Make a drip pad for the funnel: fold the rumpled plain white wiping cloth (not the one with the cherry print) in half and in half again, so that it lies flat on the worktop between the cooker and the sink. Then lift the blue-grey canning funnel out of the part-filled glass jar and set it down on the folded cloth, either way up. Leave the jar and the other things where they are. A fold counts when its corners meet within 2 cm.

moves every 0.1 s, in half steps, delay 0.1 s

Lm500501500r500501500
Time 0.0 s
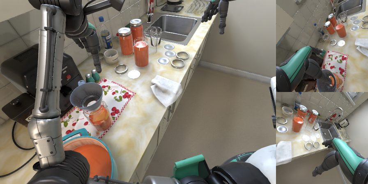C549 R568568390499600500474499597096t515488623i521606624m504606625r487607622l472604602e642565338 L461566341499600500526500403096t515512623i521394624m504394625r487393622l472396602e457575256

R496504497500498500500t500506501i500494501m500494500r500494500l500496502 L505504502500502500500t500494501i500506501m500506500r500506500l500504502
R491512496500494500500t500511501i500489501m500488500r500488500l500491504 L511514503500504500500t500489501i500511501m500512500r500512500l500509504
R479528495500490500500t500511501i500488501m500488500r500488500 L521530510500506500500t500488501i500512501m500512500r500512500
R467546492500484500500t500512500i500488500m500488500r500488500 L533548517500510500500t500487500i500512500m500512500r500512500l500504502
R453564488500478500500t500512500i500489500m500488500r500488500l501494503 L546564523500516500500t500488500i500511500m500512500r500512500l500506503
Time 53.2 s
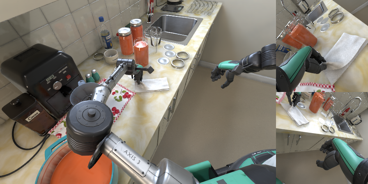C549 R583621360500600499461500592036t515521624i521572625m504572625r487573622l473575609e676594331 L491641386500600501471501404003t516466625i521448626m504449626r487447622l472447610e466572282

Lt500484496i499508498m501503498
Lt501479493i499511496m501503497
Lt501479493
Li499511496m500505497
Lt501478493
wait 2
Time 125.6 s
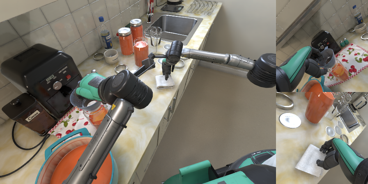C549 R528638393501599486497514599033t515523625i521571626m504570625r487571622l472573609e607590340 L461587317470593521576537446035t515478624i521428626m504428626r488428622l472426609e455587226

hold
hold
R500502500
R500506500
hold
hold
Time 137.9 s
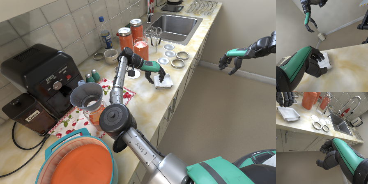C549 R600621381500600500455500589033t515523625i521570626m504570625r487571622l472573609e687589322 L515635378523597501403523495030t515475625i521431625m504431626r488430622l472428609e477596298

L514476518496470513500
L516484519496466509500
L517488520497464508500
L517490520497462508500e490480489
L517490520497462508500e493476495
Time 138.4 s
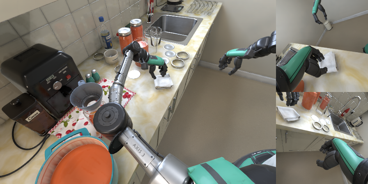C549 R600621381500600500455500589033t515523625i521570626m504570625r487571622l472573609e687589322 L518629383511599502407511465030t515476625i521431625m504431626r488430622l472428609e474592295

L518488522497462506500
L518490522497462506500
L516490523497462508500
L516490521497462508500
L516492519497462506500
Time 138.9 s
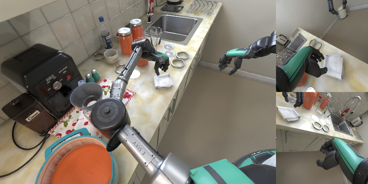C549 R600621381500600500455500589033t515523625i521570626m504570625r487571622l472573609e687589322 L522627389503600501423503436030t515476625i521431625m504431626r488430622l472428609e474587295

L515496517497460504500
L514502513499460503500e504472500
L510506511499462503500e504472498
L508506507501462502500e503480501
L510512506500460500500e504488503
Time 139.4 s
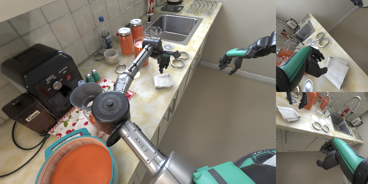C549 R600621381500600500455500589033t515523625i521570626m504570625r487571622l472573609e687589321 L525627393500600500449500414030t515476625i521431625m504431626r488430622l472428609e476580296

L508508507500460500500
L508508507500460500500
L508510507500462500500
L510510506500462500500
L509510504501464502500
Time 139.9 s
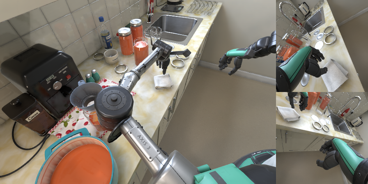C549 R600621381500600500455500589033t515523625i521570626m504570625r487571622l472573609e687589322 L528630394501600500481500402030t515476625i521431625m504431626r488430622l472428609e478577297

L507508505501468502500
L505504504500478500500
L504502503500486500500
L500502500500492500500
L502500499e505490502
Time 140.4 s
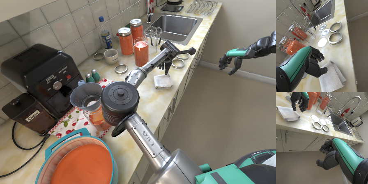C549 R600621381500600500455500589033t515523625i521570626m504570625r487571622l472573609e687589322 L529632396500600500502500400030t515476625i521431625m504431626r488430622l472428609e481576300

Le503494501
hold
L499502498
L500506500
L502514499
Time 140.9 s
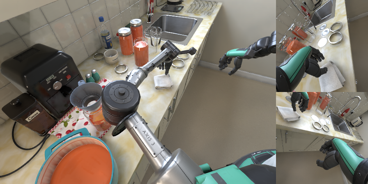C549 R600621381500600500455500589033t515523625i521570626m504570625r487571622l472573609e687589322 L529632395500600500503500400030t515476625i521431625m504431626r488430622l472428609e481575300

L505526497
L507532496
L507530496
L505522497
L501512497
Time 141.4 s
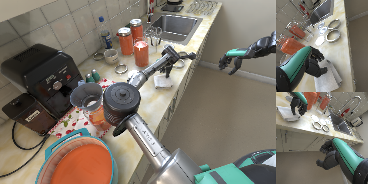C549 R600621381500600500455500589033t515523625i521570626m504570625r487571622l472573609e687589322 L531638395500600500503500400030t515476625i521431625m504431626r488430622l472428609e482577301

hold
hold
hold
L501500502t500493500i500505500m500506500r500505500l500505500
hold
L501500502t500494500i500505500m500506500r500505500l500505500
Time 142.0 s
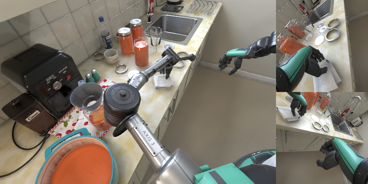C549 R600621381500600500455500589033t515523625i521570626m504570625r487571622l472573609e687589322 L531639395500600500503500400024t515472625i521433625m504434626r488432622l472431610e481578301

Lt500495500i500505500m500506500r500505500l500506500
L499498503t500495500i500505500m500506500r500505500l500506500
Lt500495500i500505500m500506500r500505500l500506500
Lt500495500i500505500m500506500r500505500l500506500
L501500502t500495500i500505500m500506500r500505500l500506500
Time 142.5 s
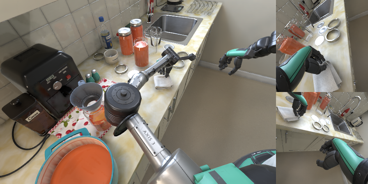C549 R600621381500600500455500589033t515523625i521570626m504570625r487571622l472573609e687589322 L531639395500600500503500400007t515464625i521441625m504443626r488440622l472440610e482578301

Lt500495500i500505500m500506500r500505500l500506500
Lt500494500i500506500m500506500r500506500l500506500
Lt500492499i500506499m500506499r500506500l500506500
Lt500491499i500508499r500506500
Lt500493498i499505499r500505500
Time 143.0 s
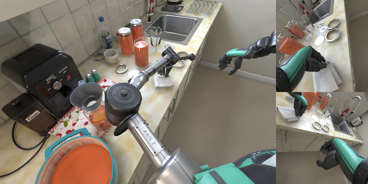C549 R600621381500600500455500589033t515523625i521570626m504570625r487571622l472573609e687589322 L531639396500600500503500400000t515462626i522446626m504449627r487449622l472449610e482578301

Lt500488496i499507498m500505498
Lt501481494i498512496m501507497
Lt501478493i499512495
L499498498498500501500i499512496
L497494499495500496500
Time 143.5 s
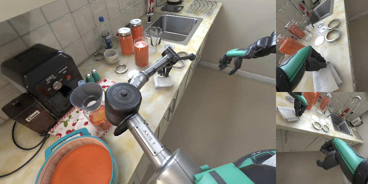C549 R600621381500600500455500589033t515523625i521570626m504570625r487571622l472573609e687589322 L531639396500600500503500400000t516461626i521446627m504450627r487453622l472450610e482578301

L494490501490502489500m500507496
L489484501485502483500
L487480500481502476500e501502502
L485476501479502473500
L483476502479504473500
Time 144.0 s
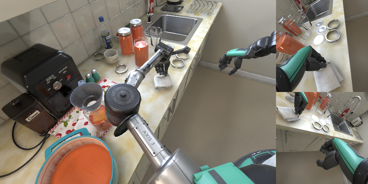C549 R600621381500600500455500589033t515523625i521570626m504570625r487571622l472573609e687589322 L529636395513598488501488401000t516461626i522447626m503451626r487453622l472450610e482579301

L485480501481506472500
L483482502481506472500
L485484501484506474500
L488488499488504481500
hold
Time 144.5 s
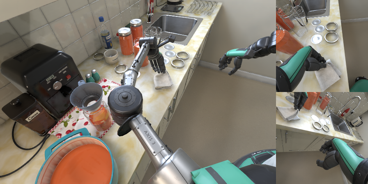C549 R600621381500600500455500589033t515523625i521570626m504570625r487571622l472573609e687589321 L526631395534590472492473404000t516461626i522447626m503451626r487453622l472450610e484583303

L499498498498500496500
hold
hold
L500498500
L496496500499502498500
L491494500496502493500
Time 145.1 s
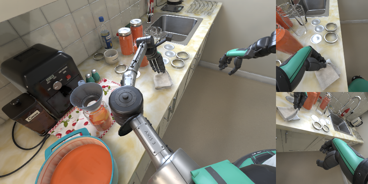C549 R600621381500600500455500589033t515523625i521570626m504570625r487571622l472573609e687589321 L525631395537588470491471405000t516461626i522447626m503451626r487453622l472450610e485584304

L486492498494502489500
L483488498493502486500
L480488497492504484500
L478490498493506481500
L478492498493506481500
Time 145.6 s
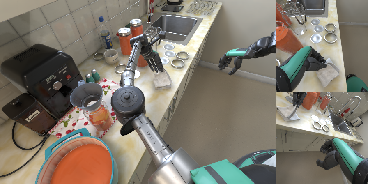C549 R600621381500600500455500589033t515523625i521570626m504570625r487571622l472573609e687589321 L522628395544583465486468406000t516461626i522447626m503451626r487453622l472450610e486586305

L479492499493506481500
L483494498493504486500
L487496497494502489500
L495498498497502495500
hold
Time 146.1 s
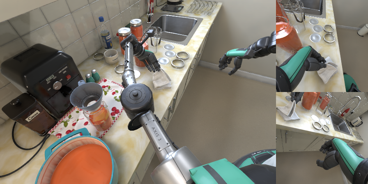C549 R600621381500600500455500589033t515523625i521570626m504570625r487571622l472573609e687589321 L517626394554573458478464409000t516461626i522447626m503452626r487453622l472450610e493588309

hold
L499498498
hold
hold
hold
